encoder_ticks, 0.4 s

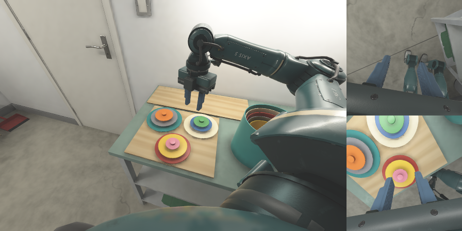R joints 80 73 -66 117 -86 105 -61, 383 -334 225, 0 0 -100, -97 -26 0, 39. L joints 108 59 -89 108 -76 102 -130, 421 274 282, 0 0 -100, 0 -100 0, 50. Torso joints 373. Base. Head -35 42. Camera 98 -48 527, 61 -43 -67, -57 -82 0
2960,2876,1298,3374,1068,3238,1352,39,3272,2722,1033,3271,1181,3212,566,50,373,0,0,2048,1650,2526

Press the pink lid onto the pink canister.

2926,2859,1280,3390,1037,3199,1355,39,3272,2721,1033,3270,1181,3212,566,50,373,0,0,2048,1651,2526
